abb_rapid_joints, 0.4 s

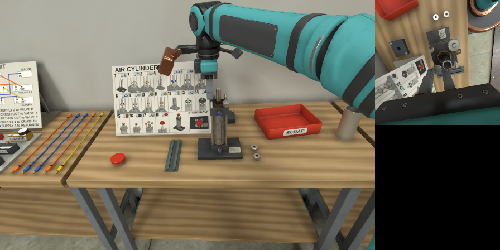R joints -16 -2 90 0 92 -59, 610 159 225, 0 0 -100, -97 25 0, 22. Base. Camera -18 317 539, 83 -10 -56, -17 -98 -9
MoveAbsJ [-16.1,-2.3,90.1,0.0,91.8,-59.3], vmax, fine, tool0;
g_MoveTo 22.1;
Set_base [0.0,0.0,0.0];

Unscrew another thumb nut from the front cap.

MoveAbsJ [-15.9,-2.1,90.0,0.0,91.8,-27.5], vmax, fine, tool0;
g_MoveTo 37.1;
Set_base [0.1,0.0,0.0];
